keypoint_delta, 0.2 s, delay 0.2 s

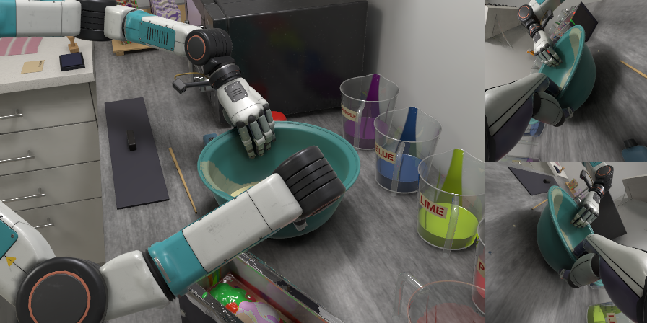R 70 574 706, 21 96 19, -22 -14 96, 0, tips 15 43 122, 21 59 122, 4 59 123, -13 60 120, -27 64 107. L -3 573 935, 28 96 -4, -37 15 92, 1, tips 16 -43 122, 23 -58 122, 4 -60 124, -12 -61 120, -26 -64 108. Camera 649, -2 54 84, 100 4 0

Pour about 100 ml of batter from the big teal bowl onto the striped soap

R500501500500500493498499503t500496499i500504501m499504499r500503500l500504500 L499501501499501504503500495t500504500i500497501m500496499r500496500l499496500
